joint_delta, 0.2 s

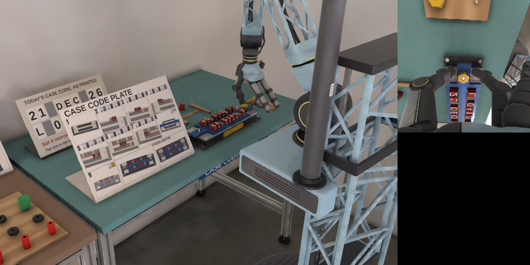R joints -10 27 -36 125 27 36 128, 541 -186 68, 0 0 -100, -99 -11 0, 36, tips 0 -31 176, 30 124 157, 0 29 178, -30 125 157. Torso joints 447. Base. Camera -608 1047 830, 67 -56 -48, -64 -77 0

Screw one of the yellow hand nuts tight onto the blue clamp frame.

R499499503501495501490500t500500500i500500500m500500500r500500500 B500500500
